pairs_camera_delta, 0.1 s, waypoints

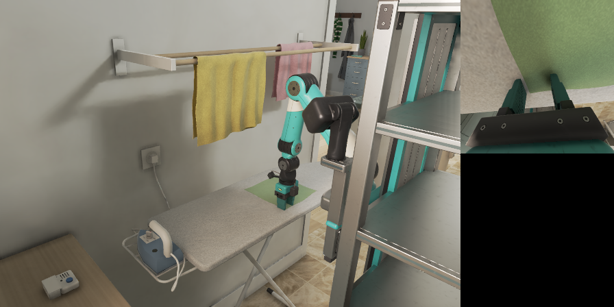R 234 213 1451, -1 93 38, 70 -26 66, 45. Camera 1627, 2 -93 -37

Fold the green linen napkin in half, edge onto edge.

position x=+4 y=+4 z=+6 rotation rx=-0.5 ry=+0.1 rz=+1.1 grip=-40
